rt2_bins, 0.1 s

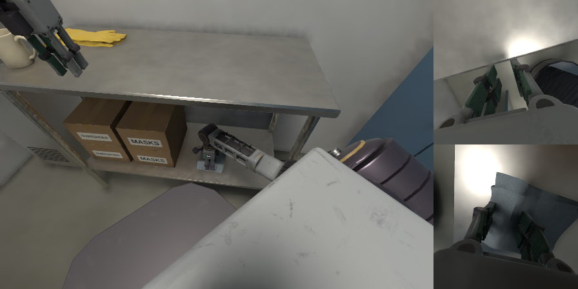R 540 -357 286, -1 0 -100, 72 -70 -1, 50. L 655 -27 888, 11 -11 -99, -70 -71 0, 31. Camera 86 -48 1110, 50 -39 -77, -61 -79 0

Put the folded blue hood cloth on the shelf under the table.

0 128 128 128 128 127 128 107 128 128 128 128 128 128 186
